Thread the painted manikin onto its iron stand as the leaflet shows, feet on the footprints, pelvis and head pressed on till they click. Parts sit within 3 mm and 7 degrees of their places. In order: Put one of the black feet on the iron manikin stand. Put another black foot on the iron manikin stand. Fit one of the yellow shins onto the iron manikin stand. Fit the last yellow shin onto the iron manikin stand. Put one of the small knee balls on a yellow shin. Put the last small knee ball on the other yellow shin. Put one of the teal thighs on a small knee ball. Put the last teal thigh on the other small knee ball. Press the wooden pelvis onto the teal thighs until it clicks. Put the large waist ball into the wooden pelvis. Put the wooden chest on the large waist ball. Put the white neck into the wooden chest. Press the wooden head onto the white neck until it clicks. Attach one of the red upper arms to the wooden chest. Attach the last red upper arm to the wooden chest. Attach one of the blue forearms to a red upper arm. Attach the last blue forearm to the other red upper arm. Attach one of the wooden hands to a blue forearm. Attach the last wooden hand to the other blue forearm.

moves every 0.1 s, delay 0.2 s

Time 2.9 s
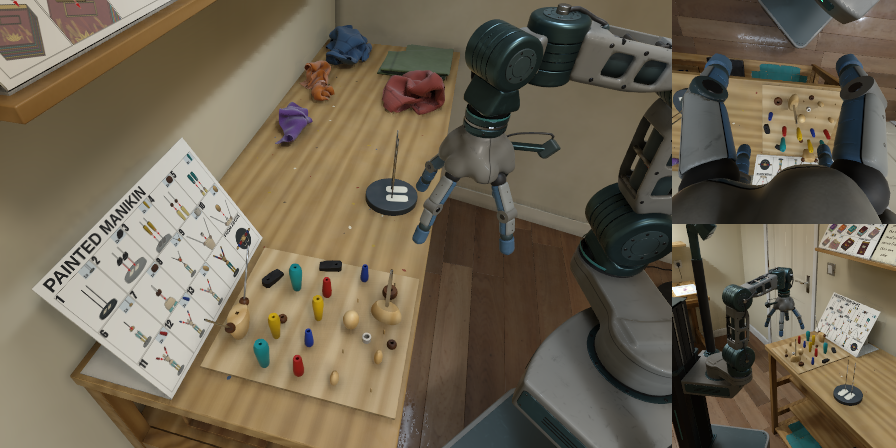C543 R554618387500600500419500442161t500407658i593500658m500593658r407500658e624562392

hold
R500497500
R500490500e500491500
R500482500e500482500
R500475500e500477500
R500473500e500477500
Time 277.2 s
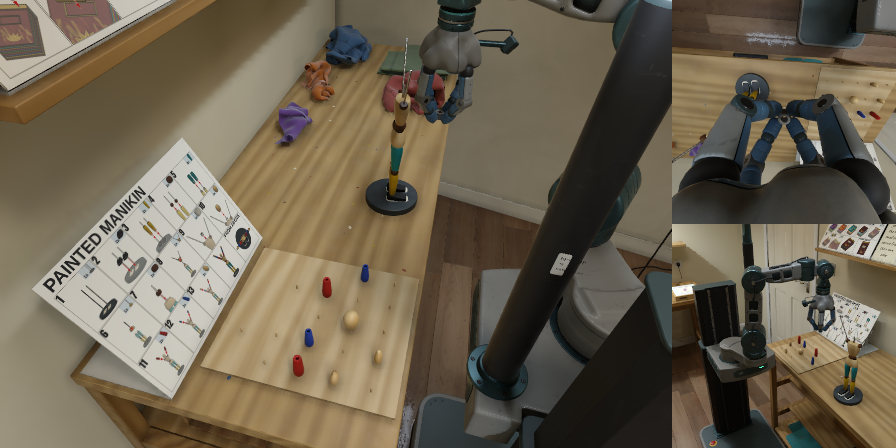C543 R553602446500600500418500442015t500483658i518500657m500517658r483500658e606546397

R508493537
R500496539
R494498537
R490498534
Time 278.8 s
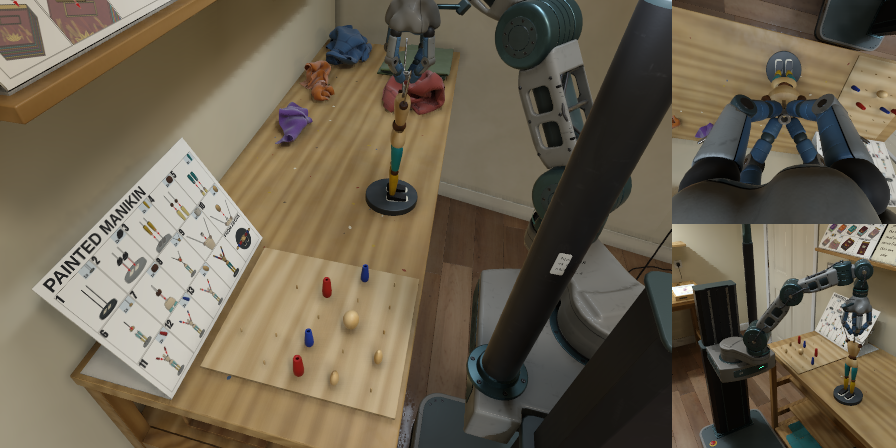C543 R539600480500600500425500434015t500483658i518500657m500517658r483500658e580559426

hold
hold
R499502500
R499504500
R499505500
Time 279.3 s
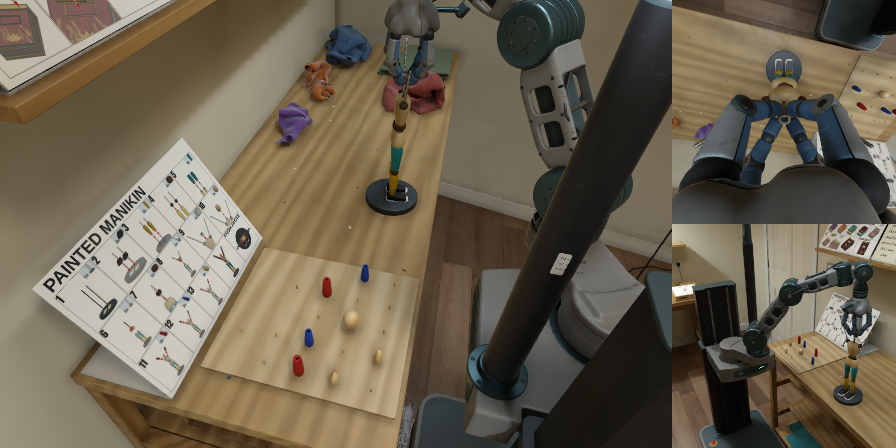C543 R539601480500600500425500434015t500483658i518500657m500517658r483500658e580559425

R500505500
R500506500
R500506500
R500506500
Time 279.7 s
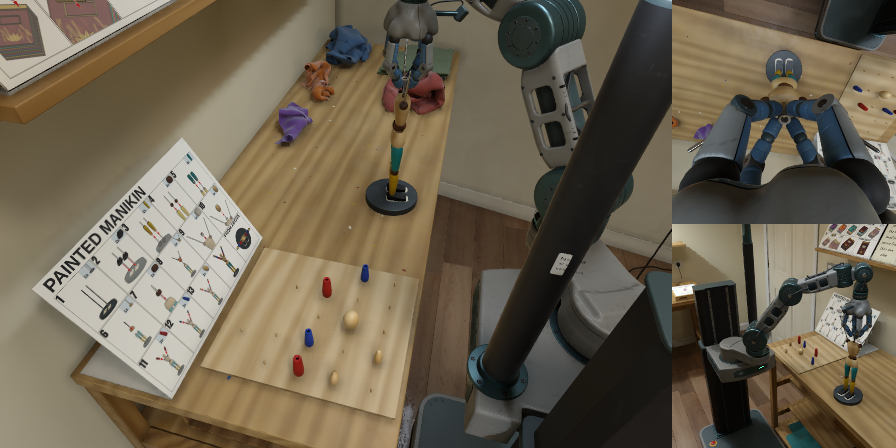C543 R539603480500600500425500434015t500483658i518500657m500517658r483500658e580559425

R501506500
R501506500
R501506500
R501506500
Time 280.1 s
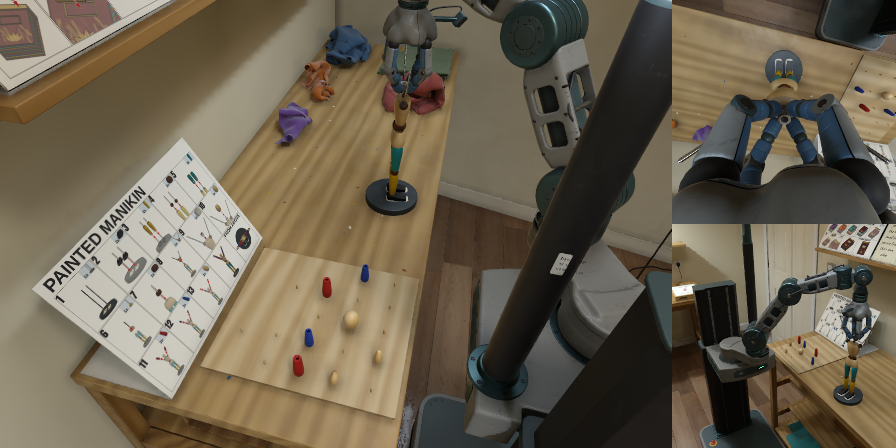C543 R539606480500600500425500434015t500483658i518500657m500517658r483500658e581558425

R500505500
hold
hold
hold
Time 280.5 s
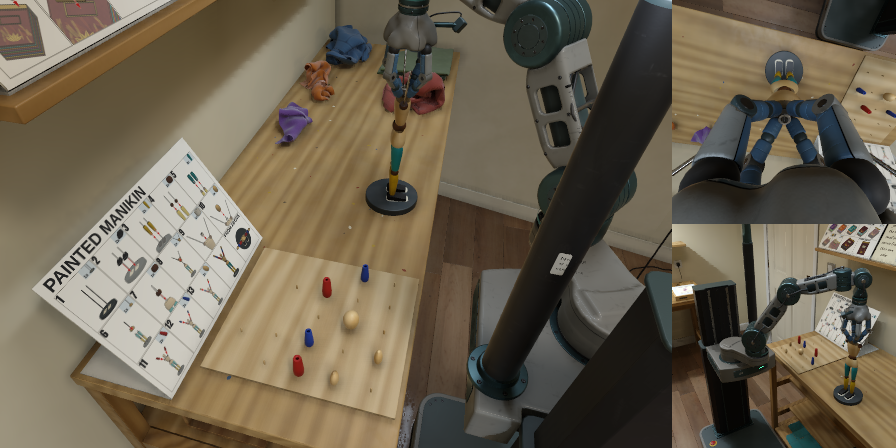C543 R539608480500600500425500434015t500483658i518500657m500517658r483500658e582558424

Rt500501500i499500500m500499499
Rt500499500i499500500m500499500r499500500
Rt500498500i502500500m500502500r498500500
Rt500495500i505500500m500505500r495500500
Rt500491500i510500500m500510500r491500500
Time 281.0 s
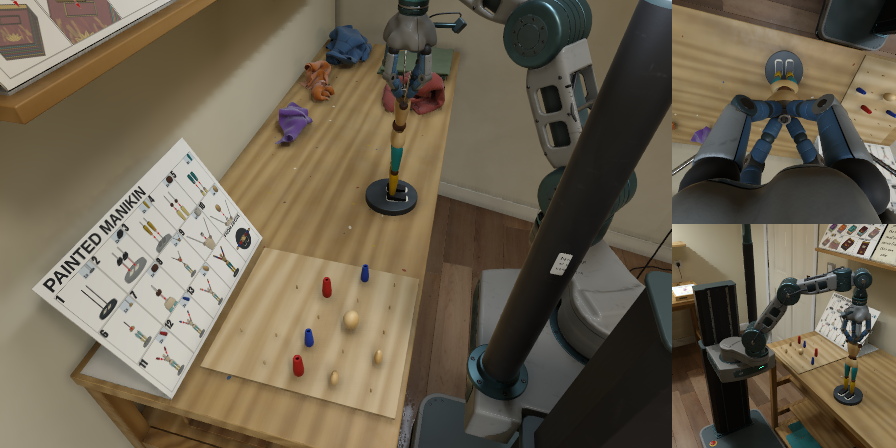C543 R539608480500600500425500434016t500483658i518500658m500518658r483500658e582558424

Ri507500500m500508500
hold
hold
hold
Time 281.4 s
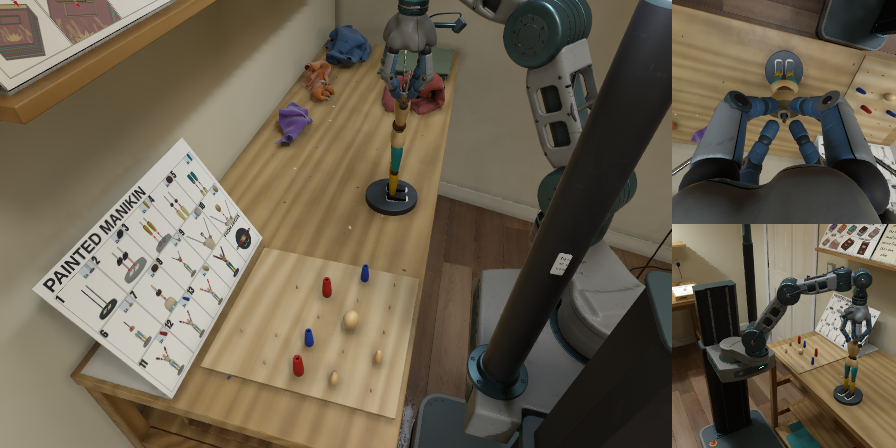C543 R539608480500600500425500434031t500475658i525500658m500525658r476500658e582558424

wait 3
R500497499t500498500i502500500m500501500r498500500
R500492499t500495500i506500500m500505500r495500500
R501484499t500494500i506500500m500506500r494500500
R500480499i505500500
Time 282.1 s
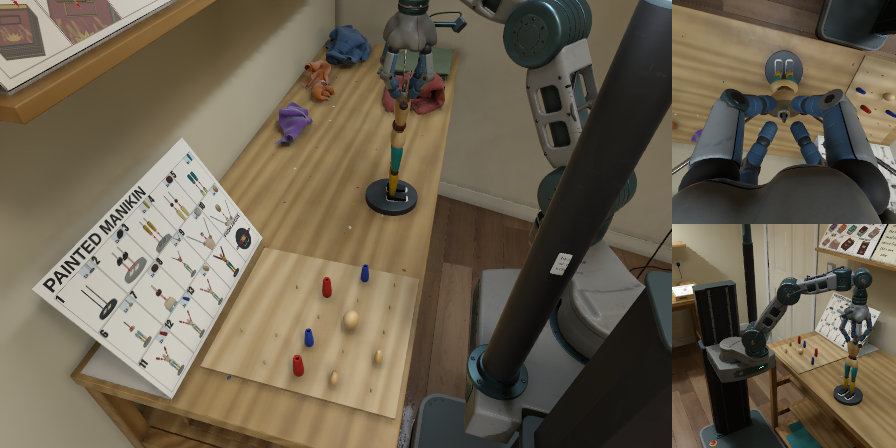C543 R539607480500600500425500434036t500472658i527500658m500527658r472500658e582558424

R500481494t500495500i505500500m500505500r495500500
R500486488
R499491479
R498495472
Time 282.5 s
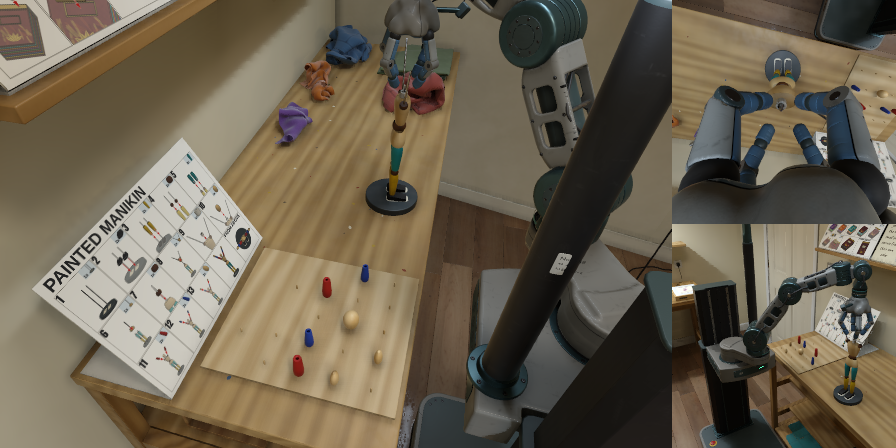C543 R539600478500600500425500434049t500466658i533500658m500533658r466500658e580558424

R497498465
R497500460t500501500m500500499
R497500456
R497499454r501500500
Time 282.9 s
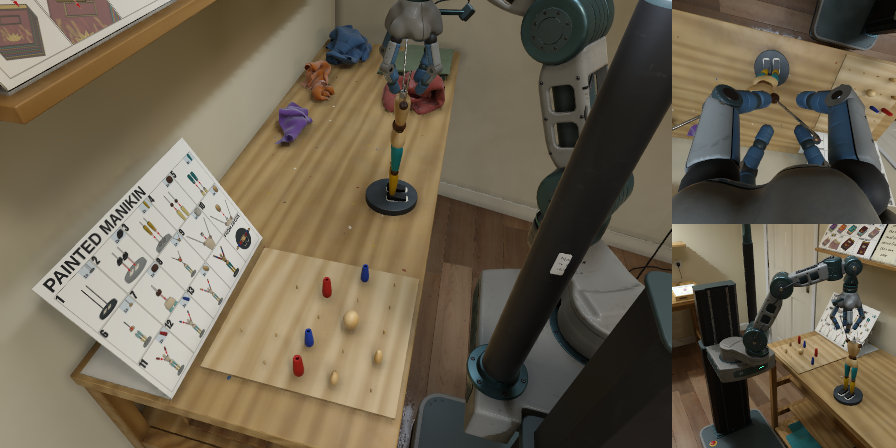C543 R538598466500600500425500434052t500464658i535500658m500535658r465500658e585553416

R497499455
R496500457
R494504462
R493508466499501500500i499500500m500499500
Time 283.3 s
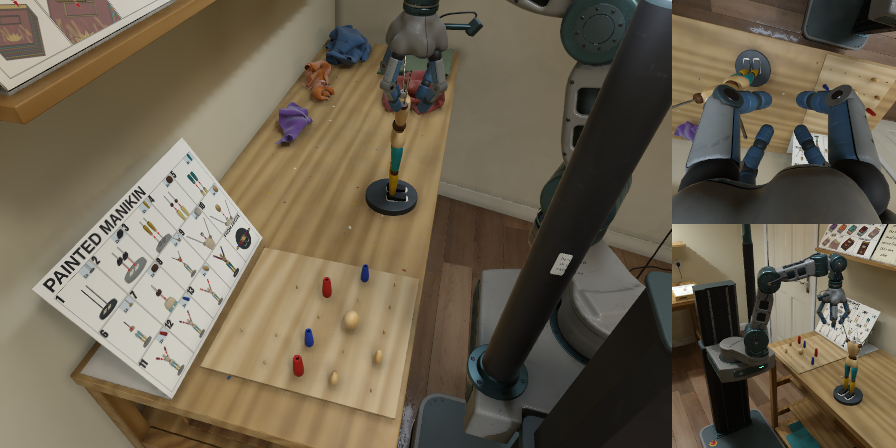C543 R537598444500600501425500434051t500465658i535500658m500535657r466500658e594547402

R492513468499503500500
R489517468500504500500
R486519465500505500500
R484521463500506500500t500501500i499500500
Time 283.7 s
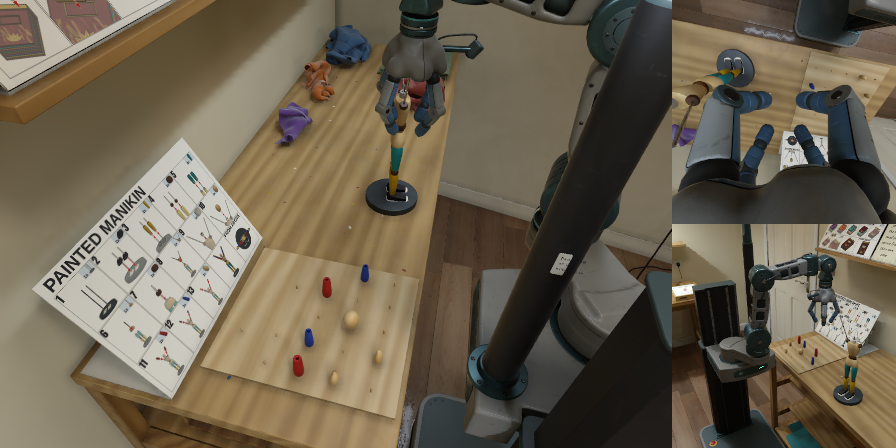C543 R534603432500600500423500436050t500465658i534500658m500534657r466500658e597546398

R482523461499507500500
R481524460499507500500
R481525461499506500500
R482525463500506500500t500501500i499500500r502500499
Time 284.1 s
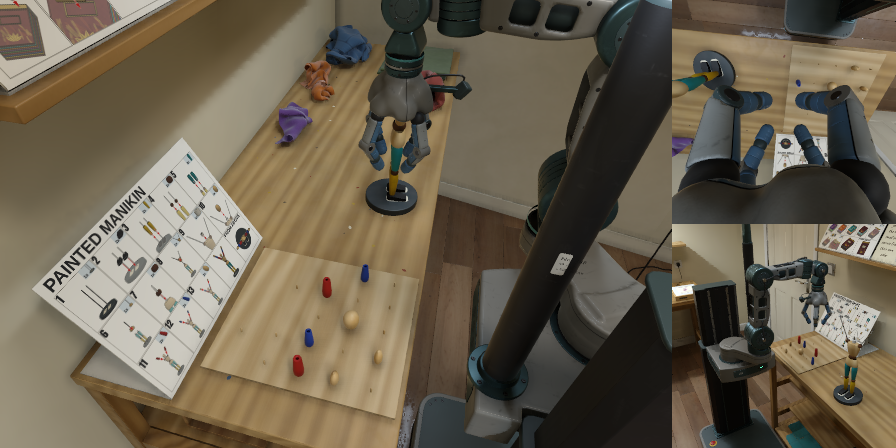C543 R527612416500600500417500444049t500466658i534500658m500534657r466500658e596546395

R482526462500507501500m500499500
R482527461499507501500
R482529462499508500500r501500500
R483532465499508500500m500499500
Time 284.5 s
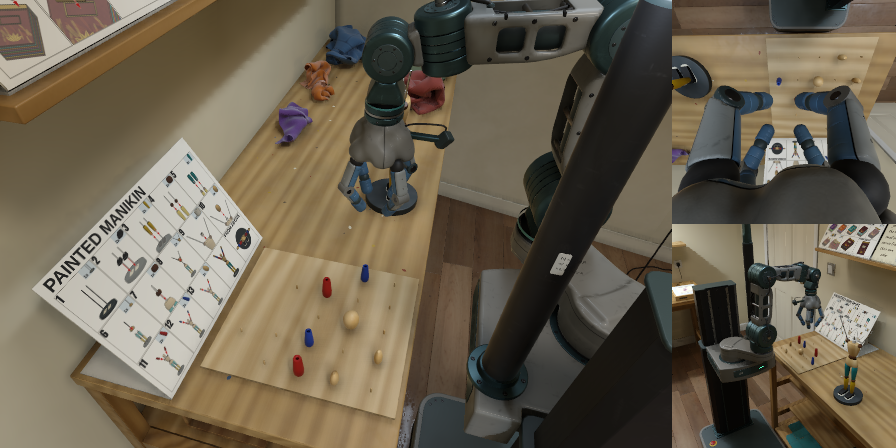C543 R518625397500600501412500453048t500467658i533500657m500533657r467500657e589546392

R485537468
R488541472
R492543479500500501500
R494542485
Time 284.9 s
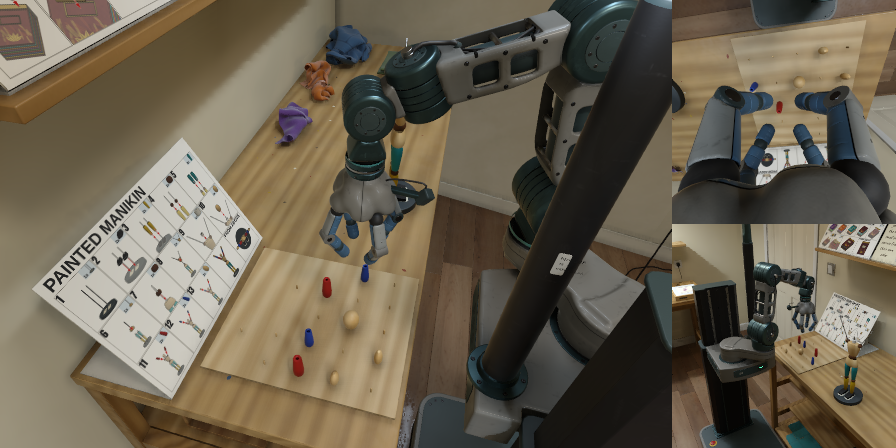C543 R513638385501600500408501460047t500467658i533500657m500533657r467500657e581547389

R497538491
R498535495
R498534497
R499533497
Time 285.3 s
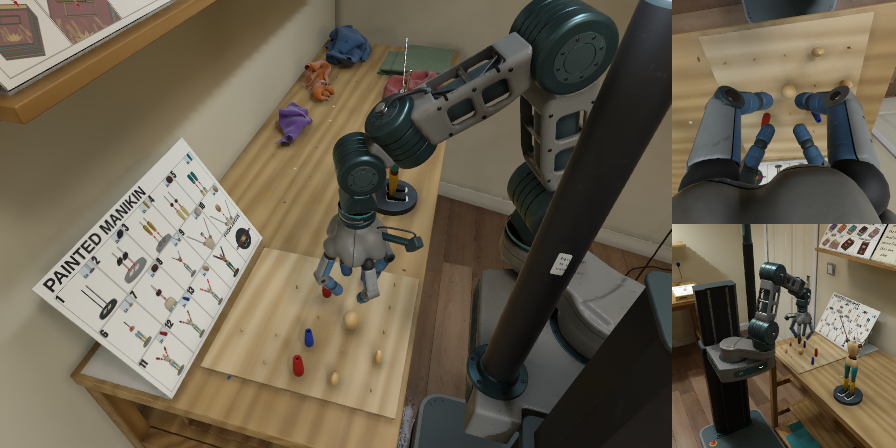C543 R510656379501600500408501460047t500467658i533500657m500532657r468500657e570549386

R499528498
R499522499
R499518499
R500516499
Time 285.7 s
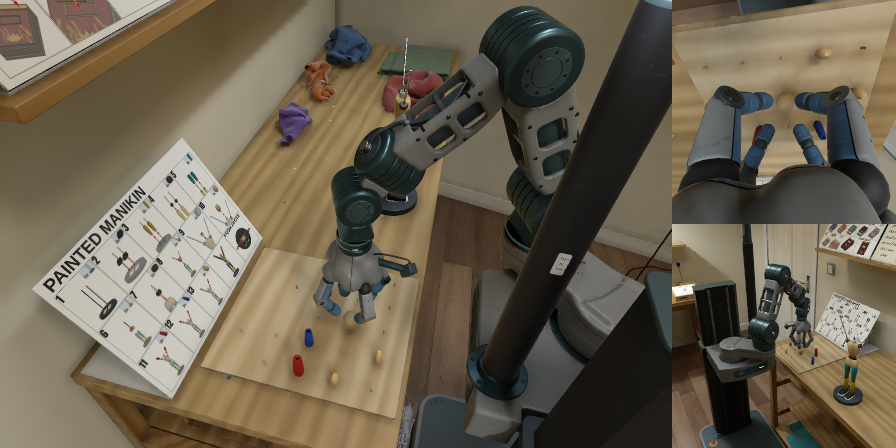C543 R509669377500600500408500460047t500467658i533500657m500532657r468500657e561553385

R500515500
R501513501
R500511500
R500509500
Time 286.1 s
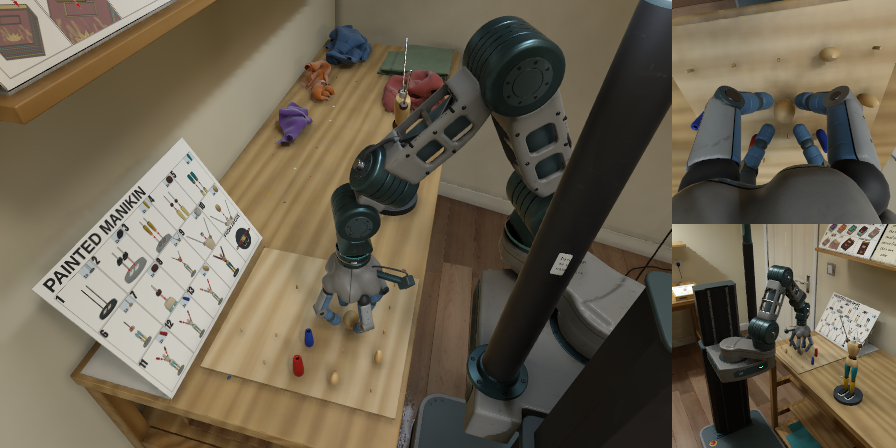C543 R509676377500600500408500460047t500467658i533500657m500532657r468500657e556555384

R500505500
hold
hold
R500500500
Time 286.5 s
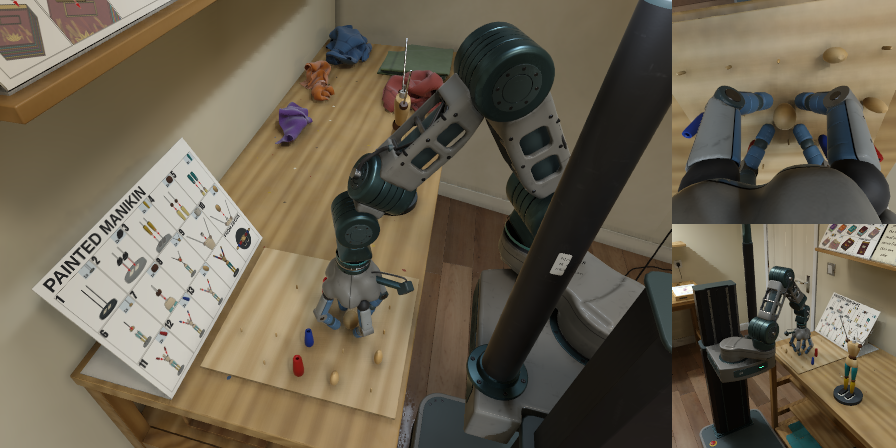C543 R509679377500600500408500460047t500467658i533500657m500532657r468500657e554557384

Rt500505500i495500500m500496500r505500500
hold
Rt500506500i495500500m500496500r505500500
Rt500506500i495500500m500496500r505500500
Rt500505500i495500500m500496500r505500500
Rt500506500i495500500m500496500r505500500
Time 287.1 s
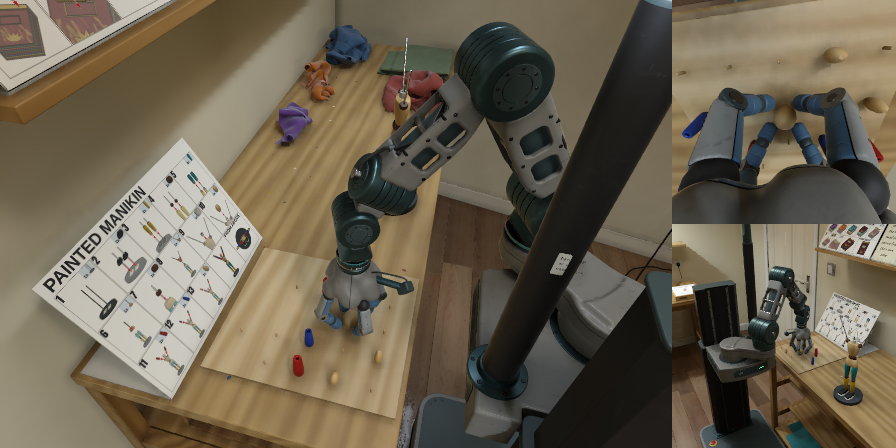C543 R509679377500600500408500460037t500473658i528500657m500529657r472500657e554557384

Rt500506500i495500500m500496500r505500500
Rt500501500i499500500m500496500r502500500
Rt500503498i495500498m500496498r504500498
Rm500495497r505500497
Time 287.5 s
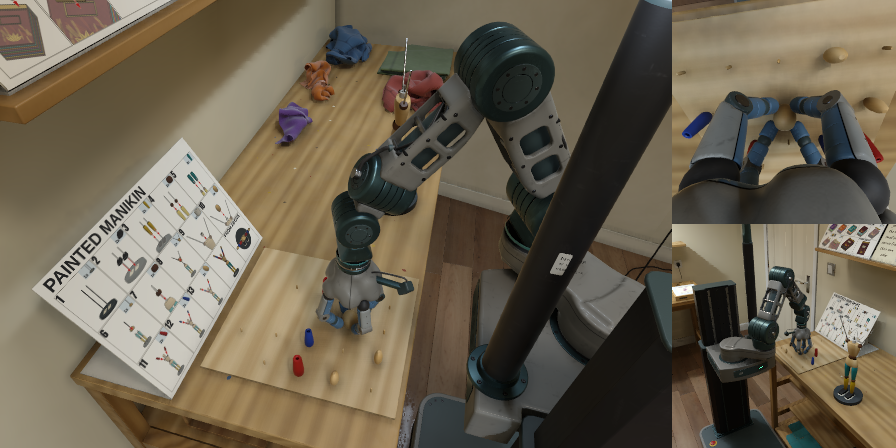C543 R509679377500600500408500460029t500478658i524500658m500526658r476500658e554557384

Rm500496498
Rr504500498
hold
hold
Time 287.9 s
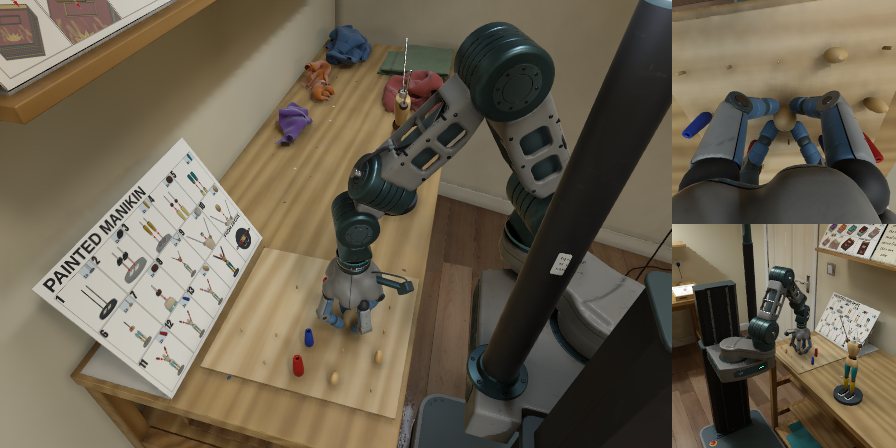C543 R509679377500600500408500460028t500478657i524500658m500525657r477500657e554557384

R500497499t500501499i498500499m500498499r502500499
R500493499t500501500m500499500r501500500
R500490499t500503499i494500498m500496499r504500499
R500489500
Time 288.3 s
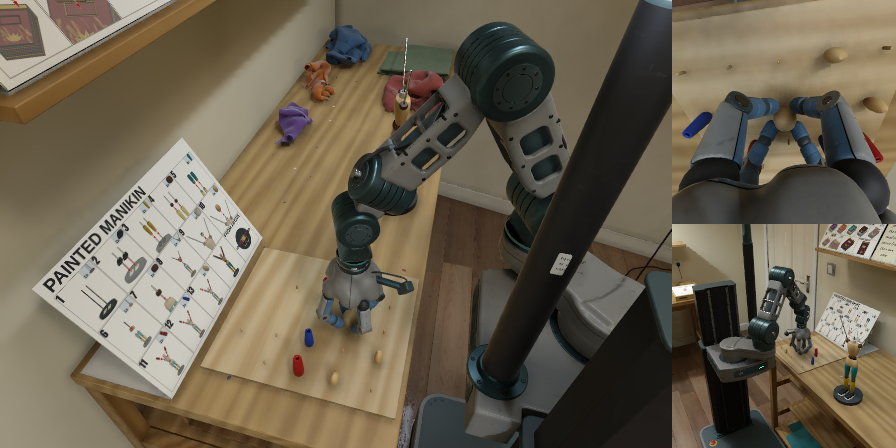C543 R509678377500600500408500460029t500478657i524500658m500525657r477500657e554557384

R501490501m500495498r505500498
R501490502i495500498
R502487503
R502483504
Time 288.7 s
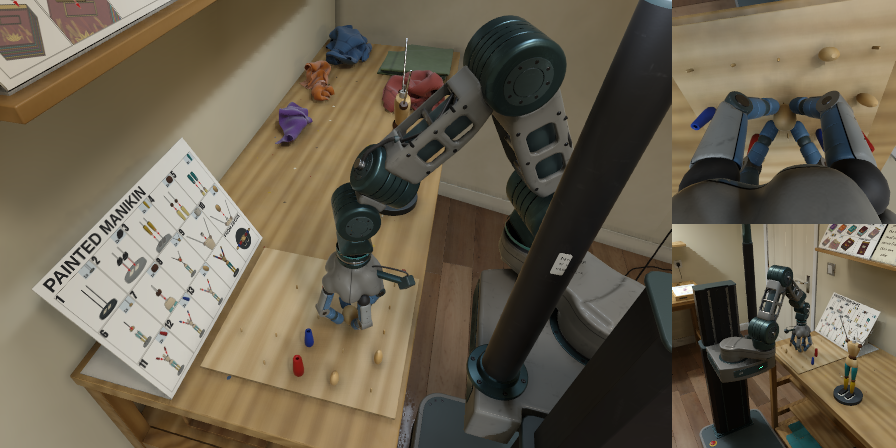C543 R509674377500600500408500460029t500478657i523500658m500525657r477500657e557555384

R503477506
R504471507
R504465508
R505461509
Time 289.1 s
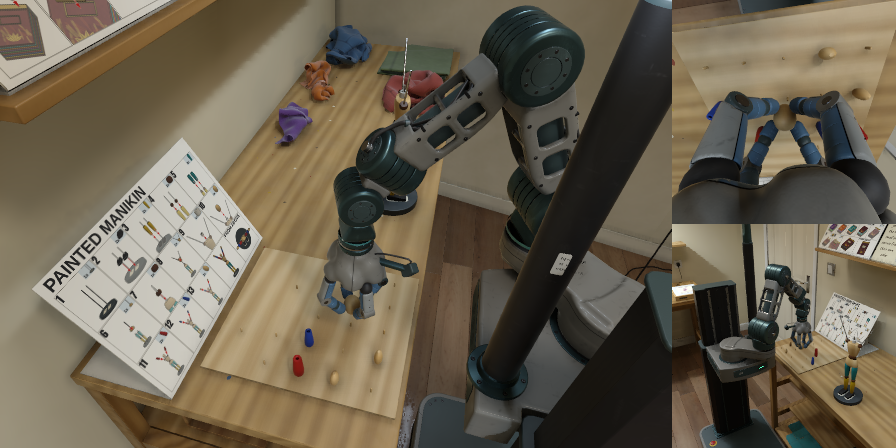C543 R510667379500600500408500460028t500478657i523500658m500525657r477500657e562552385

R506459510
R507459511
R509459514
R511459517
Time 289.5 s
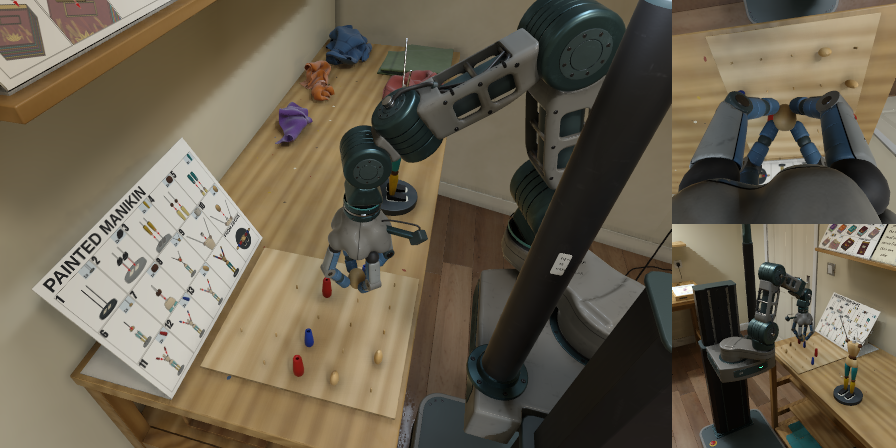C543 R512651383499600500408499460028t500478657i523500658m500525657r477500657e574548388

R514461521
R516464524
R518467527500499499500
R520469529500496499500
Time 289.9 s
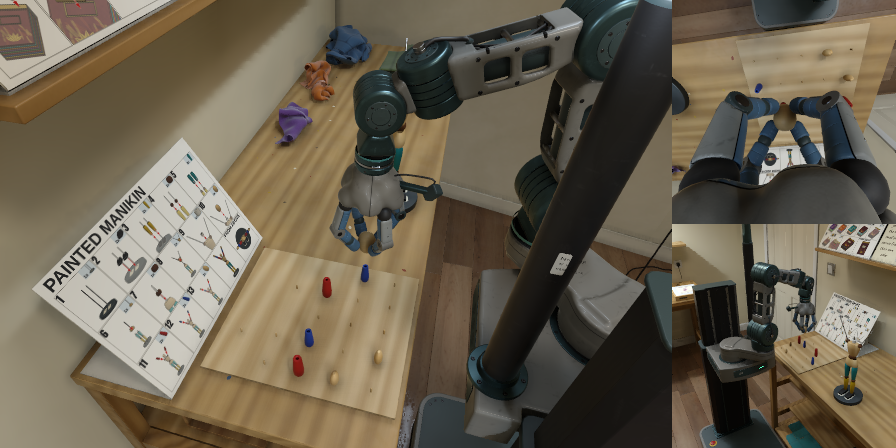C543 R517634390499600500408499460028t500478657i523500658m500525657r477500657e586546390

R522472530500495499500
R523476530500494499500
R524481530500494500500
R524484532501495500500
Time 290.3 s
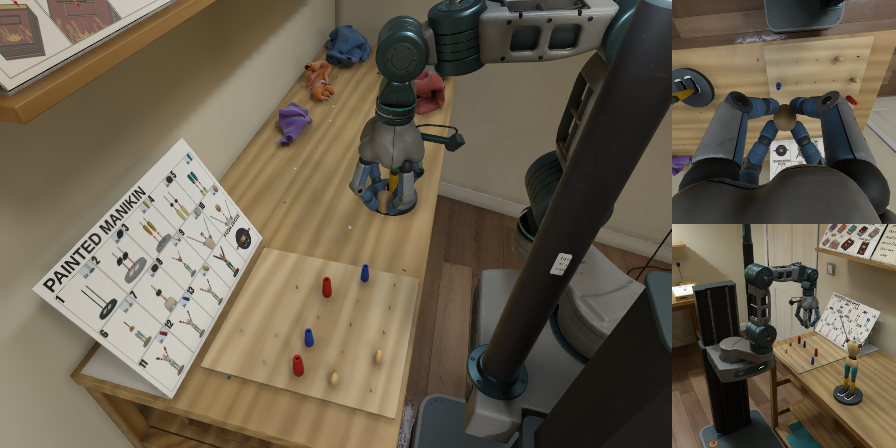C543 R526619403500600500411500455028t500478657i523500658m500525657r477500657e598546392

R525485532501496499500
R525484531500496499500
R525484532500495500500
R525485534500495500500
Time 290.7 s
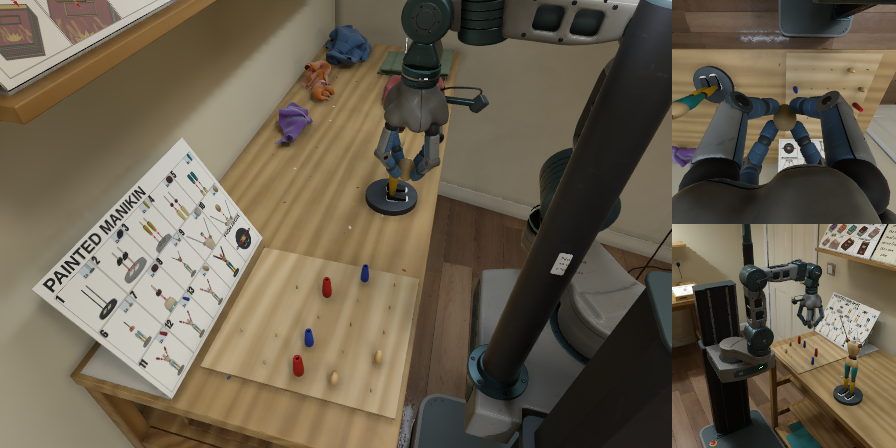C543 R535613415500600500414500449028t500478657i523500658m500525657r477500657e604546393

R524485534500495500500
R523485534501496500500
R524485533501496499500
R525484531500495499500
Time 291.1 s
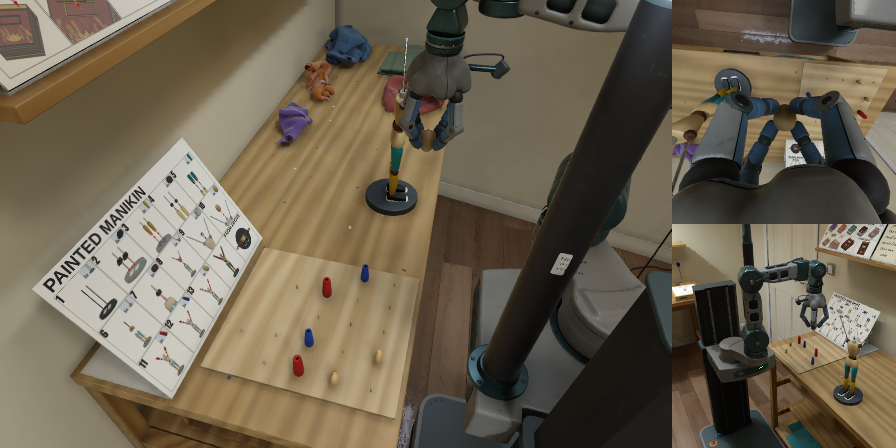C543 R547605431500600500419499442028t500478657i523500658m500525657r477500657e609546394

R523484532500494500500
R520484534500494500500
R515486537500496500500
R510489540
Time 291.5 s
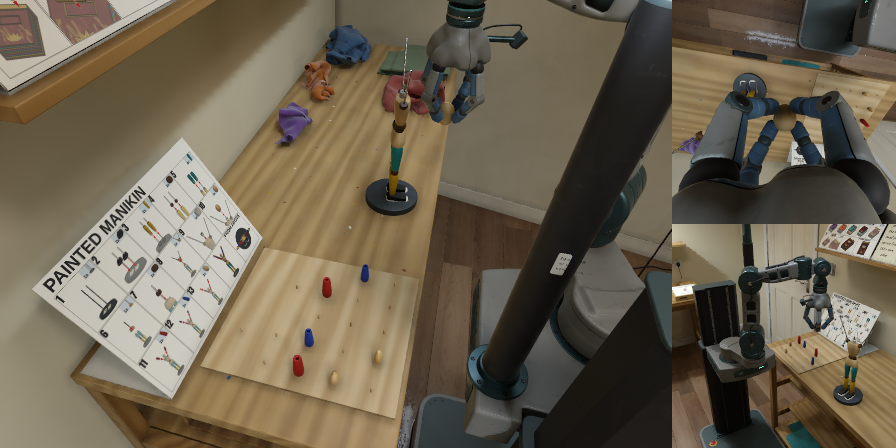C543 R556600443500600500423500437028t500478657i523500658m500525657r477500657e609546396

R504493541
R498496540
R493498536
R491500532
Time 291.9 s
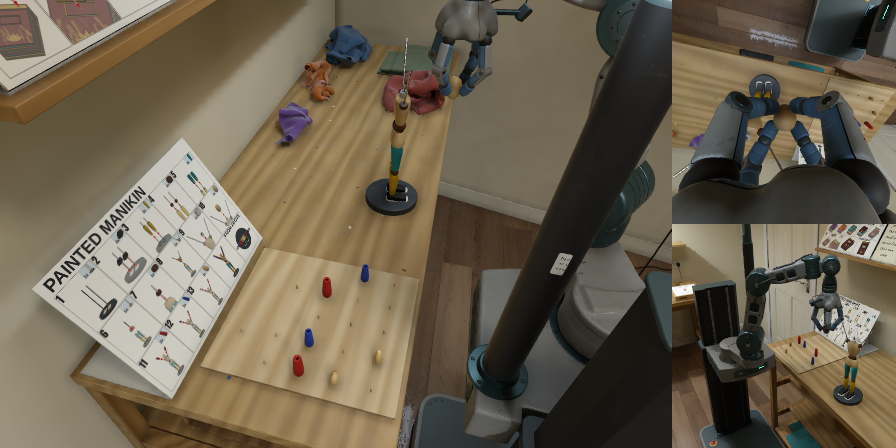C543 R560595460500600499425499434028t500478657i523500658m500525657r477500657e604547406

R487500529
R482499525
R476499518
R472500510
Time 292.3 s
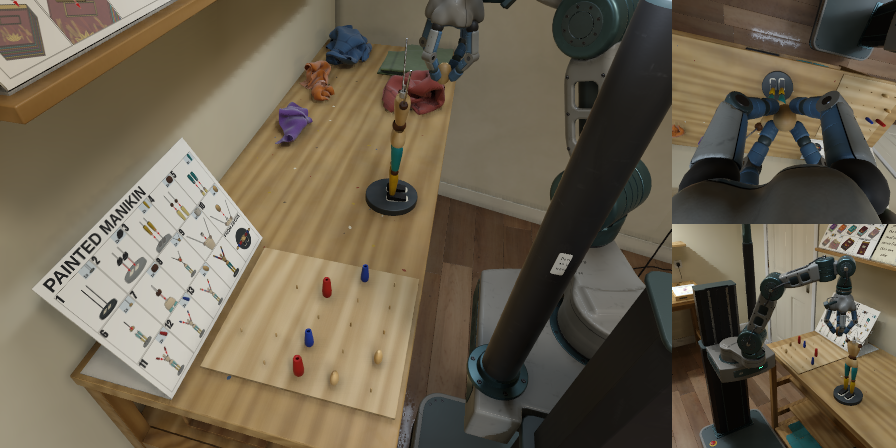C543 R556594475500600499425500434028t500478657i523500658m500525657r477500657e592554420

R472499505
R475499503
R480502502
R485505501
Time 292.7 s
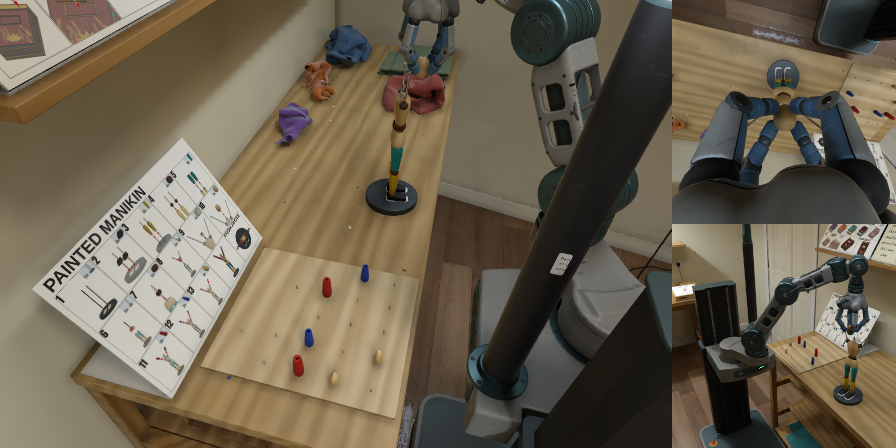C543 R546594479500600500425500434028t500478657i523500658m500525657r477500657e583558425

R491507500
R496507500
R500504500
hold
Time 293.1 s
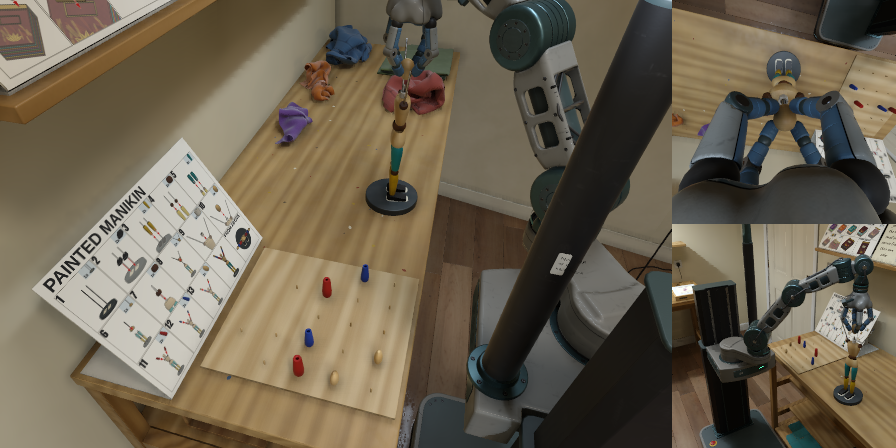C543 R539596480500600500425500434028t500478657i523500658m500525657r477500657e578560427

R500500499
hold
hold
R501500501500500501500
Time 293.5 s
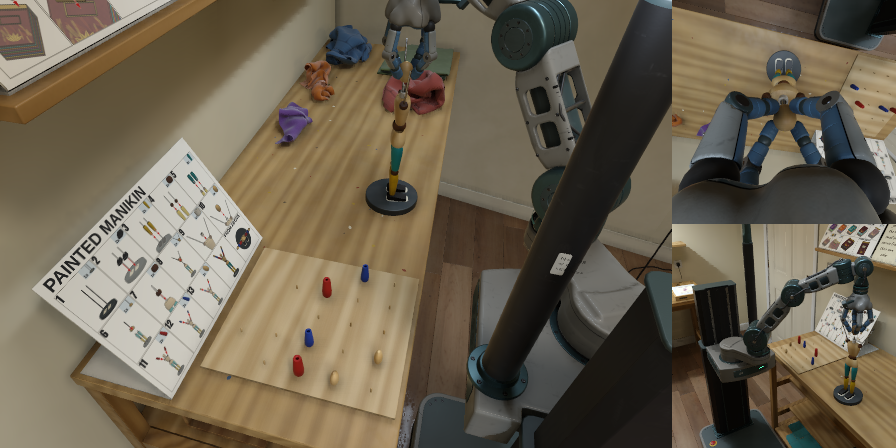C543 R539597480500600500425500434028t500478657i523500658m500525657r477500657e578560427

R501501501499500501500
R502502501499500501500
R501502502499500501500
R501502501499499501500
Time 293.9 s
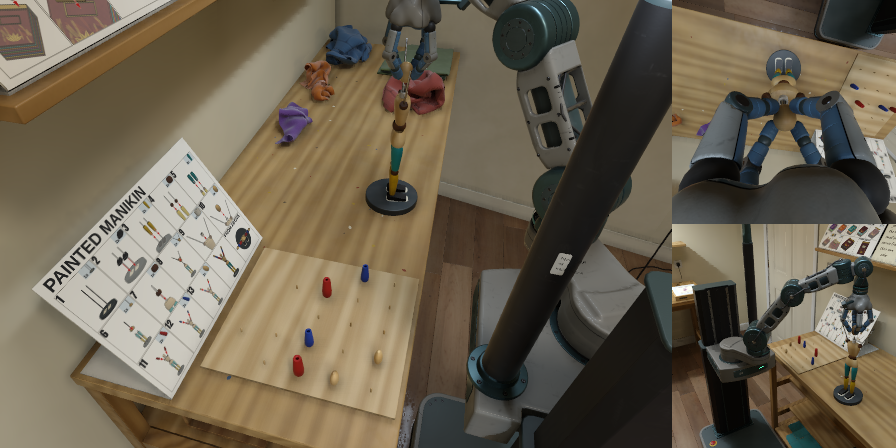C543 R539597480499600499425499434028t500478657i523500658m500525657r477500657e579560427

R500502500499500501500
R500503500499500501500
R500503501
R500504500
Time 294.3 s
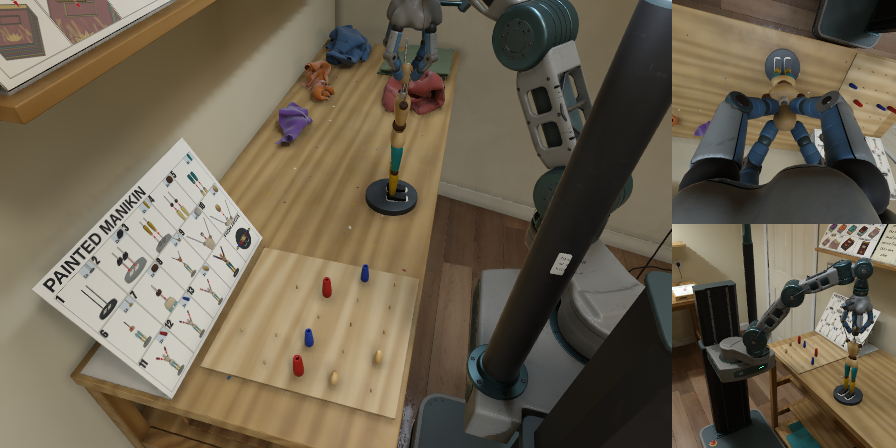C543 R539598480498600498425497434028t500478657i523500658m500525657r477500657e579561427

R500504500
R501504499
R501504499
R500504500
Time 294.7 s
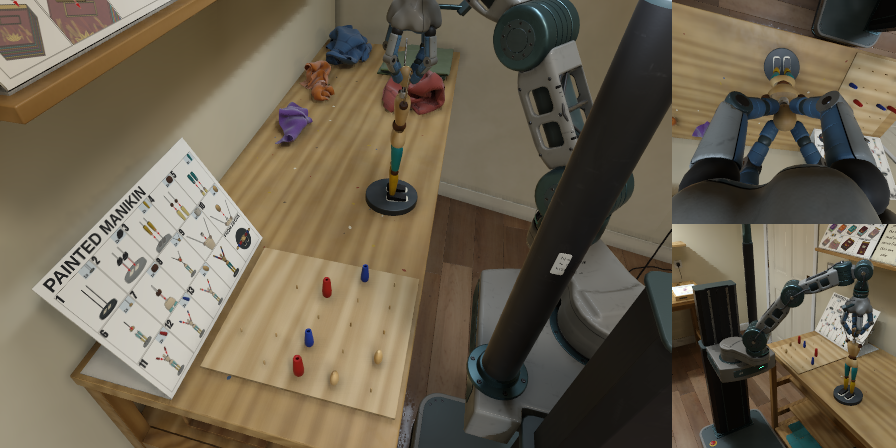C543 R539600480497600497425496434028t500478657i523500658m500525657r477500657e579560427

R500503500
R500502500
hold
hold
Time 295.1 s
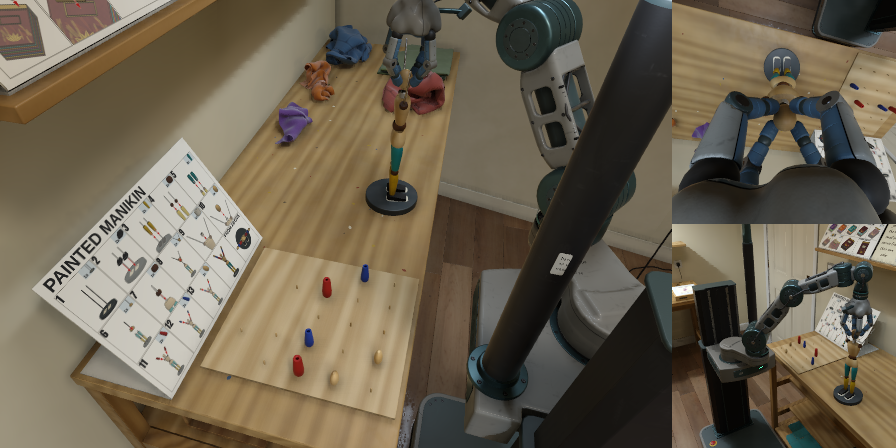C543 R539602480497600497425496434028t500478657i523500658m500525657r477500657e580560426

R500501500t500506498i491500497m499491497r509500496
R500502500t500510495i485500493m499485493r516500492
R500502499t500511495i482500492m499482492r519500491
R500502499i482500491m499482491
Rm499482491
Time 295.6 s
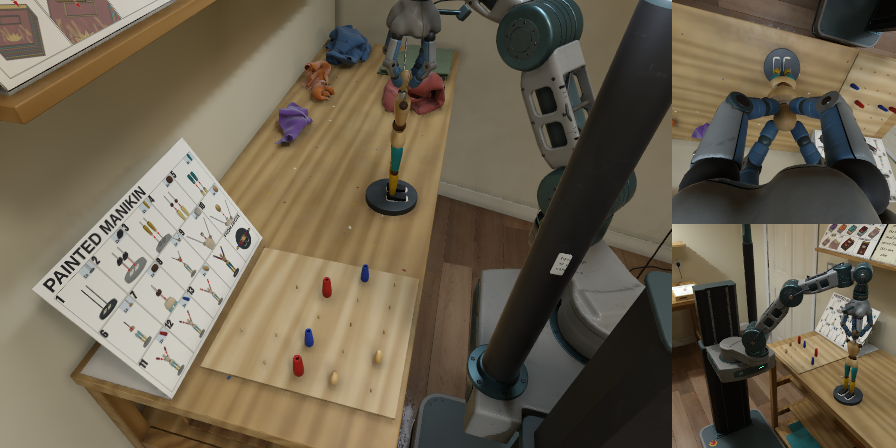C543 R539602480497600497425496434027t500479657i523500658m500525657r477500657e580560426

Rm499482491
Rm499483492
hold
hold
hold
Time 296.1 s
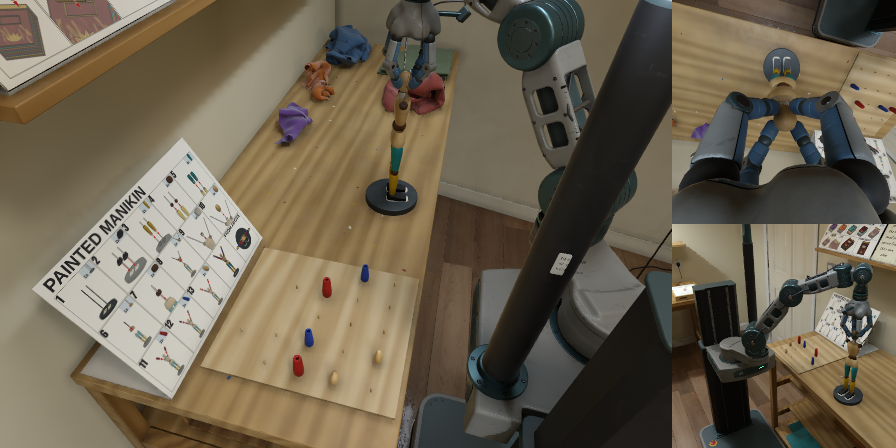C543 R539603480497600497425496434026t500479657i522500657m500524657r478500657e581560426

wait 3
Rm499482492
Rm499482492
Rm499483492
R500501500m499482491
Rm499482491
R500502501m499482491
Rm499483492
R501503500m499483492
R501504500m499483492
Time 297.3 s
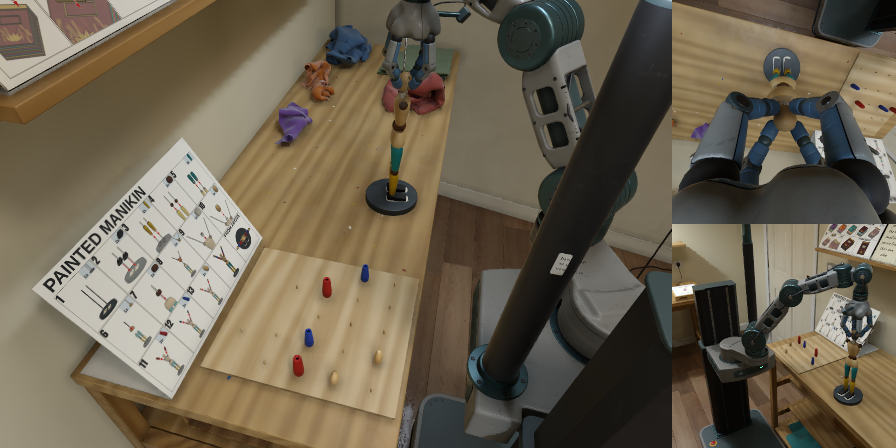C543 R539603480497600498425496434026t500480657i522500657m500524657r478500657e581560426

R500505500m499483492
Rm499483492
Rm499483492
Rm499483492
